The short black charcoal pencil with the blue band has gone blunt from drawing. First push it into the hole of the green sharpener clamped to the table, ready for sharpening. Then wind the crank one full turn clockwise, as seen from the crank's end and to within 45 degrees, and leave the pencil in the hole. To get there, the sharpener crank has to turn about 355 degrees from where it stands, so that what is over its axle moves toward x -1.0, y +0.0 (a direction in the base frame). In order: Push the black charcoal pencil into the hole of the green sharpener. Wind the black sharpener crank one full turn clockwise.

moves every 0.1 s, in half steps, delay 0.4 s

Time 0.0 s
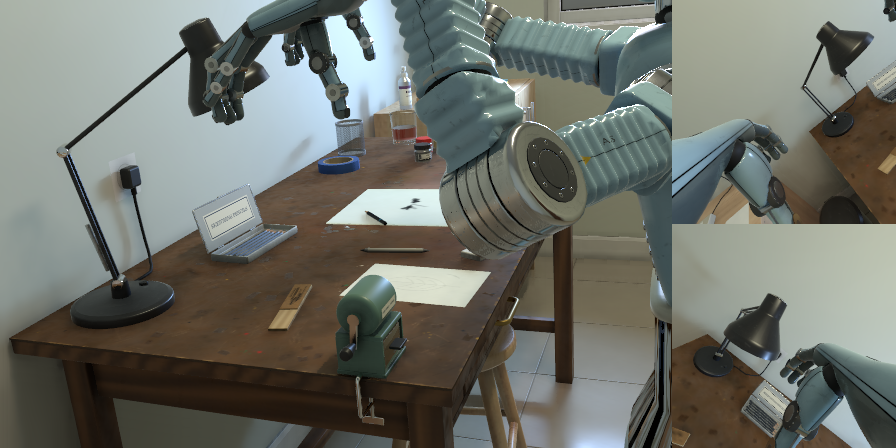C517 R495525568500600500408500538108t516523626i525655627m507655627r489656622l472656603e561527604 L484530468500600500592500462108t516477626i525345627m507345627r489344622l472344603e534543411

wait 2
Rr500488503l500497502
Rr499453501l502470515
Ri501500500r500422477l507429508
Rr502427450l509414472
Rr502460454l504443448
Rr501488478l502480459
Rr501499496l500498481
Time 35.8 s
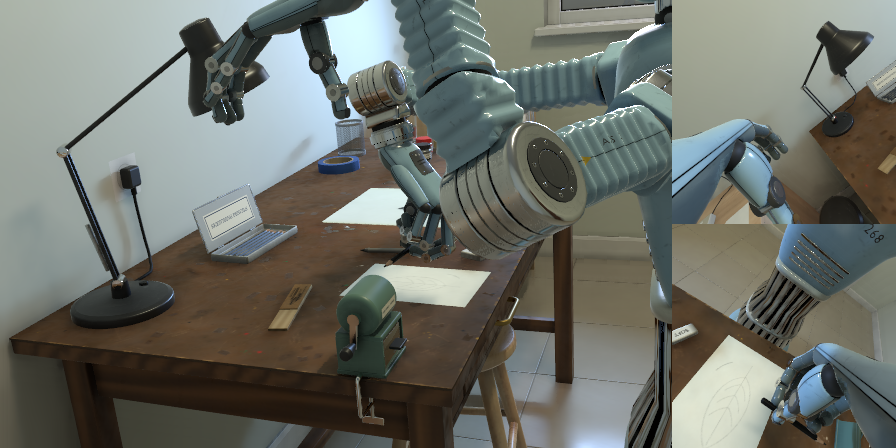C517 R522597537454585525571552453001t514575627i524592625m507595625r490562589l486564575e555552596 L484530467500600500592500462108t516477626i525345627m507345627r489344622l472344603e534543411

hold
hold
hold
R500498494
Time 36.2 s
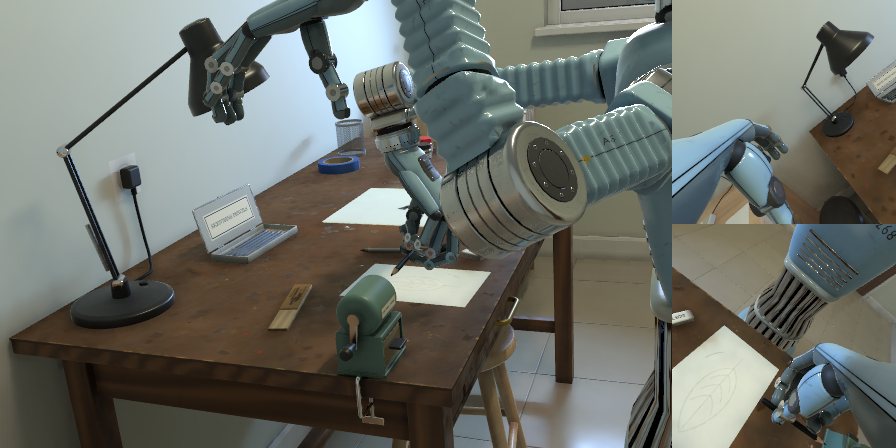C517 R521597529448582522574557464001t514575627i524592625m507595625r490562589l486564575e552549590 L484530467500600500592500462108t516477626i525345627m507345627r489344622l472344603e534543411

R499498490
R495498483
R495500477
R492500472
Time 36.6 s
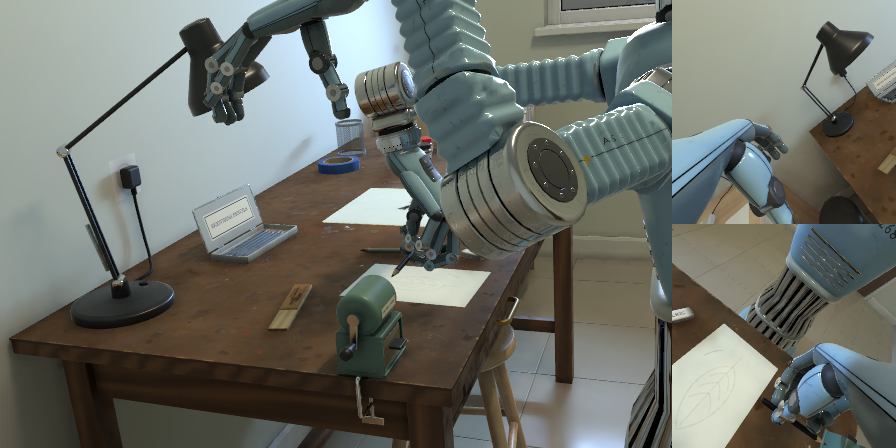C517 R521597529447582522574557464001t514575627i524592625m507595625r490562589l486564575e552549590 L484530468500600500592500462108t516477626i525345627m507345627r489344622l472344603e534543411

R490500469
R488500467
R487500469
R488500470499500501500
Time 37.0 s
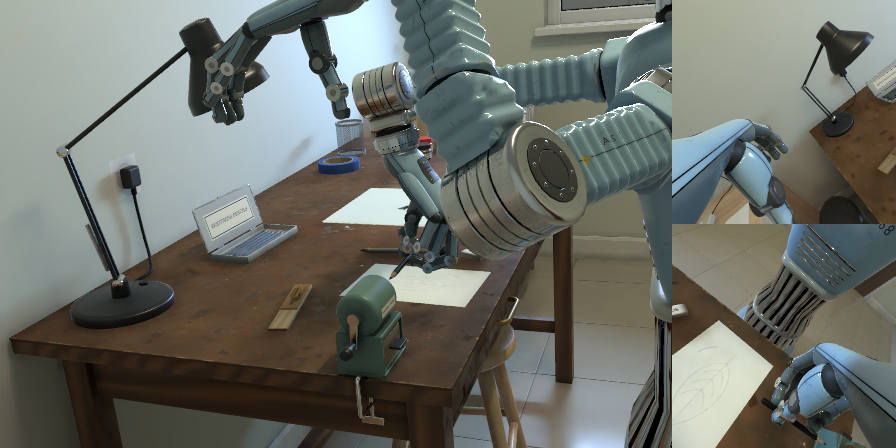C517 R520596525447582522574557464001t514575627i524592625m507595625r490562589l486564575e550548587 L484530468500600500592500462108t516477626i525345627m507345627r489344622l472344603e534543411

R489500474
R491498481
R495498489
R497500494
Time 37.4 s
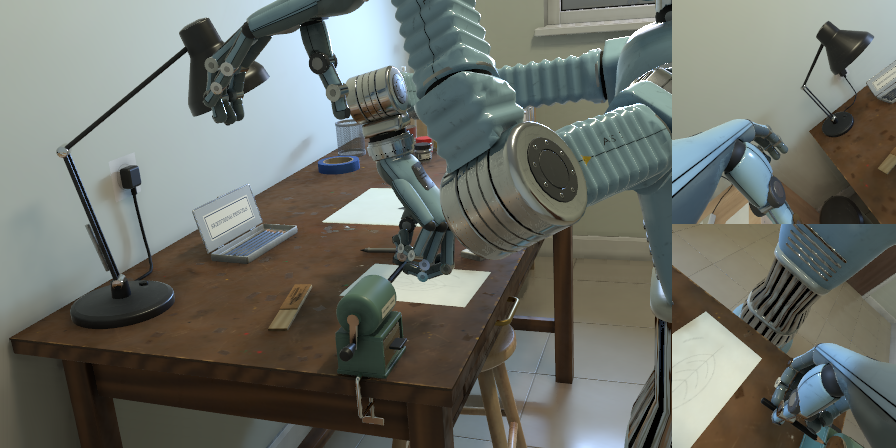C517 R517597518447582522574557464001t514575627i524592625m507595625r490562589l486564575e547548580 L484530467500600500592500462108t516477626i525345627m507345627r489344622l472344603e534543411

hold
hold
hold
R500498500
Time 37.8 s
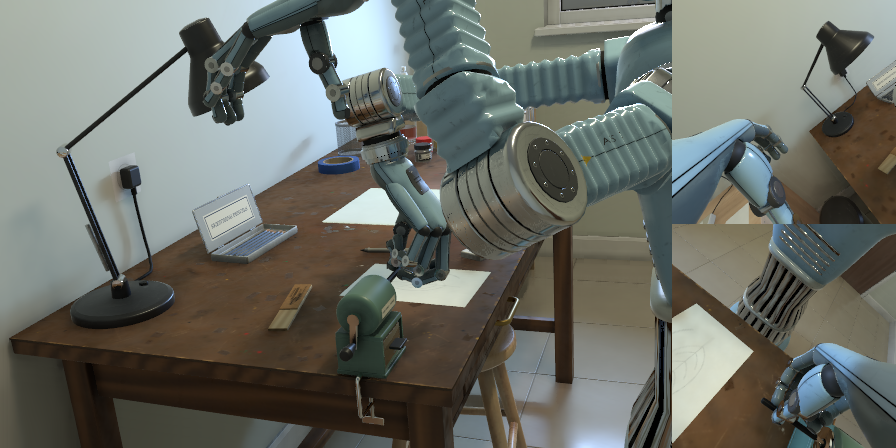C517 R515597514447582521574557464001t514575627i524592625m507595625r490562589l486564575e546548575 L484530467500600500592500462108t516477626i525345627m507345627r489344622l472344603e534543411

hold
R499498496
R499500493499500501500
R497500491
R496500490
R496500490
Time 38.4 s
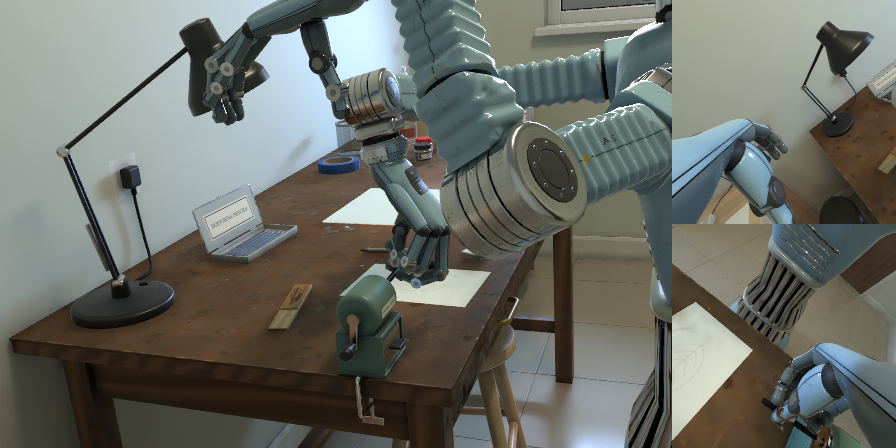C517 R515597513447582521574557464001t514575627i524592625m507595625r490562589l486564575e546547575 L484530467500600500592500462108t516477626i525345627m507345627r489344622l472344603e534543411

R496500490
R496498490
R497498489
R497498491
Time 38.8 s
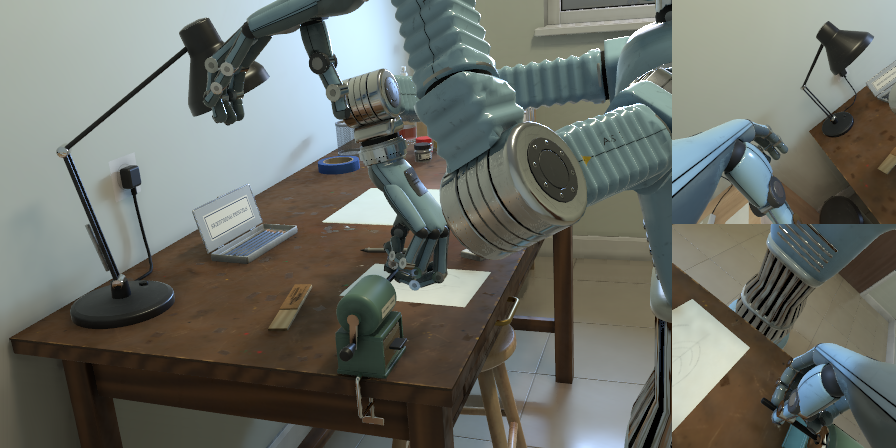C517 R514597512447582521574557464001t514575627i524592625m507595625r490562589l486564575e546547573 L484530468500600500592500462108t516477626i525345627m507345627r489344622l472344603e534543411

R497500494
R499500496
hold
R500498497
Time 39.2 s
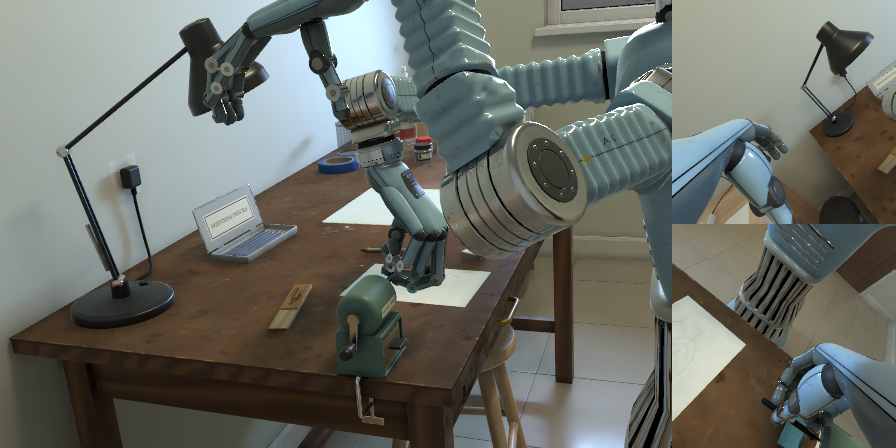C517 R513597509447582521574557464001t514575627i524592625m507595625r490562589l486564575e545547571 L484530467500600500592500462108t516477626i525345627m507345627r489344622l472344603e534543411

hold
hold
hold
hold
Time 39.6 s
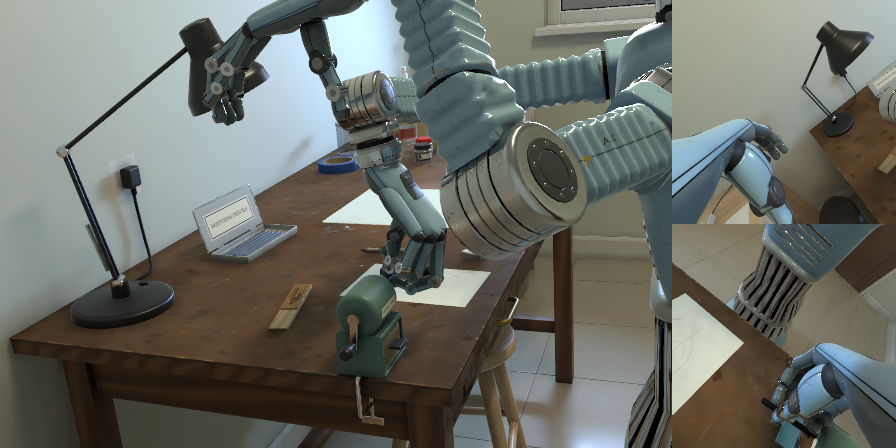C517 R513597508447582521574557464001t514575627i524592625m507595625r490562589l486564575e545547570 L484530467500600500592500462108t516477626i525345627m507345627r489344622l472344603e534543411

R500500497
R499500496e497490497
R500498494e497484497
R499498496e499484496
R497498494e499486493
R497500491e497492491
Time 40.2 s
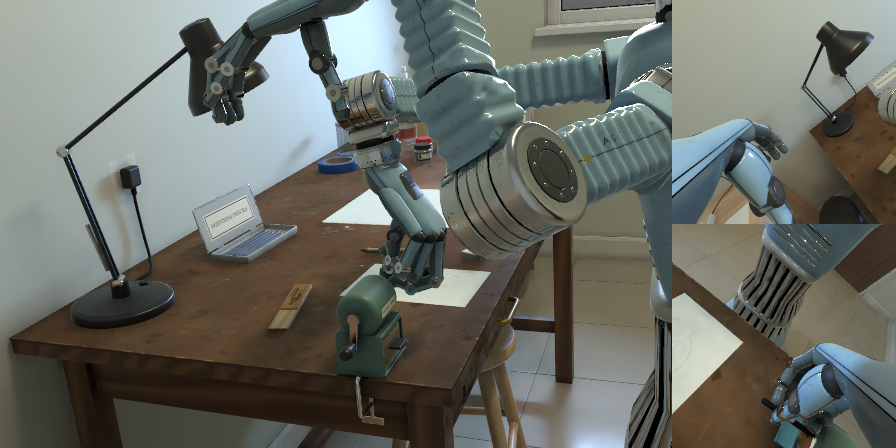C517 R513597508447582521573557464001t514576627i524592625m507595625r490562589l486564575e545547569 L484530468500600500592500462108t516477626i525345627m507345627r489344622l472344603e534543411

R497500491e497496491
R497498491
R499498493
R499498496
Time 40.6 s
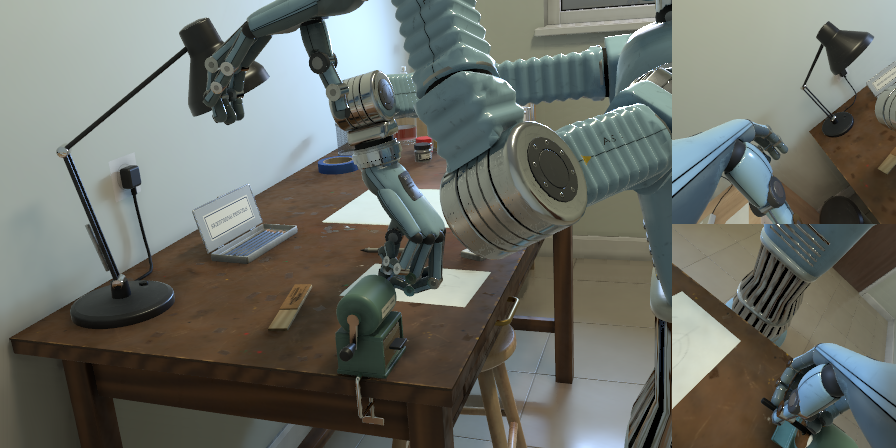C517 R512596506447582521573557464001t514576627i524592625m507595625r490562589l486564575e544544568 L484529467500600500592500462108t516477626i525345627m507345627r489344622l472344603e534543411

hold
R499500499t503502499i500501500
Rt503503499
Rt503504499
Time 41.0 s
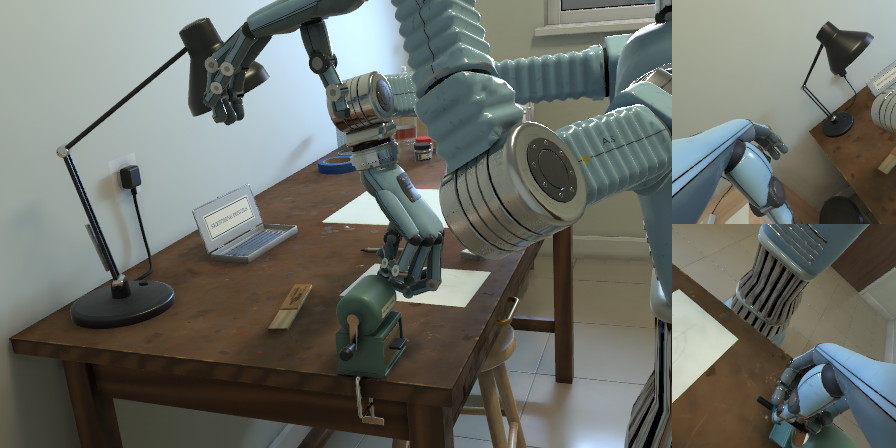C517 R511597505447582521573557464001t514576627i524593625m507595625r490562589l486564575e544543567 L484530468500600500592500462108t516477626i525345627m507345627r489344622l472344603e534543411

Rt502504499
Rt500495501i502516503m500515503r500501483l497497493
R500502503499498499500t500492501r500503485l495497491
R501502504t499490502i501513502m500517503r500503488l495498492
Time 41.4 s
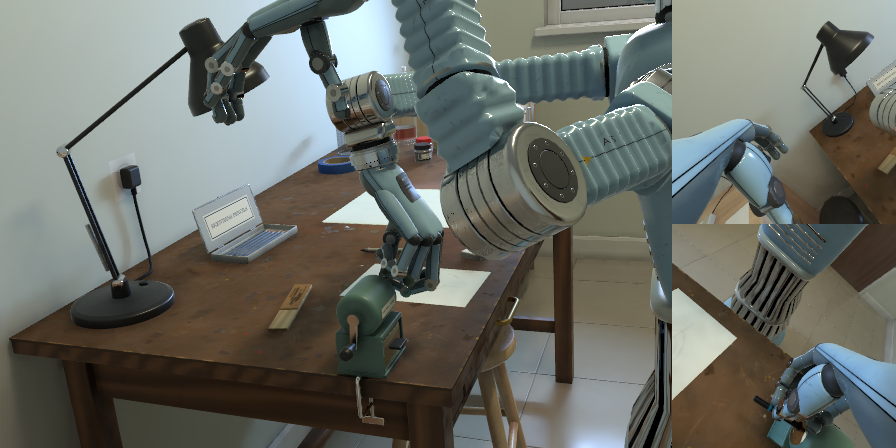C517 R511596504446582521573557464000t516580626i524592624m506592624r490562589l486564575e544543566 L484530467500600500592500462108t516477626i525345627m507345627r489344622l472344603e534543411

R503500506500498500500t500493501m500507501r500502493
R506498506t500497501m500502500r500499497l500499498
R505498509499498501500t500498501r500499498
R503498509499496501500
